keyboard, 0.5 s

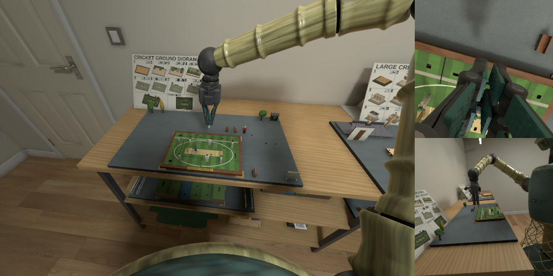R 10 394 563, 0 100 1, 99 0 -13, 6. Base. Head -7 42. Camera 511, 0 67 74, 100 0 0

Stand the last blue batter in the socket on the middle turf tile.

> d5 f7 s95 x6
